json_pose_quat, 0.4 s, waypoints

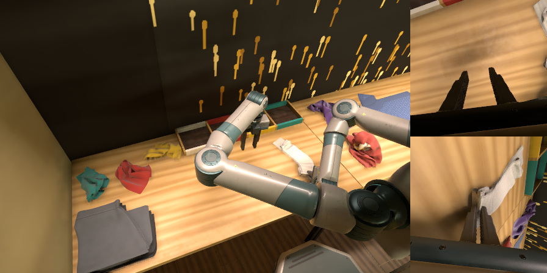R 427 -6 31, 62 -40 -67, 56 -37 74, 7. L 576 281 212, 0 0 -100, -17 -99 0, 45. Base. Camera -63 739 1097, 64 -24 -73, -37 -93 -1
{"right": {"position": [0.427, -0.006, 0.031], "rotation": [0.356, 0.803, 0.435, 0.195], "gripper": 0.007}, "left": {"position": [0.576, 0.281, 0.212], "rotation": [0.000, 0.996, -0.085, -0.001], "gripper": 0.045}, "base": [0.000, 0.000, 0.000]}

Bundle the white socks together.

{"right": {"position": [0.429, -0.008, 0.035], "rotation": [0.352, 0.805, 0.437, 0.193], "gripper": 0.030}, "left": {"position": [0.576, 0.282, 0.211], "rotation": [0.000, 0.996, -0.086, 0.001]}}
